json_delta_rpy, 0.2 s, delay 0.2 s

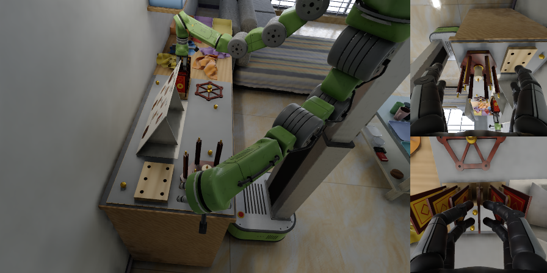R 585 -407 964, 0 0 -100, 3 100 0, 16, tips 19 -16 147, 18 16 147, -18 16 146, -18 -16 146. L 435 419 1035, -3 -42 -91, 100 -8 0, 126, tips 18 74 147, 18 -74 147, -18 -74 147, -18 74 147. Base. Camera 475 736 1645, -4 -68 -74, -100 -3 8

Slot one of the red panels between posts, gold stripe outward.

{"right": {"grip": 0.09, "thumb": {"thumb_x": 0.0, "thumb_y": 4.1, "thumb_z": 0.0}, "index": {"index_x": 0.0, "index_y": -3.5, "index_z": -0.3}, "middle": {"middle_x": 0.0, "middle_y": -1.8, "middle_z": -0.7}, "ring": {"ring_x": 0.0, "ring_y": 2.2, "ring_z": 0.2}}}
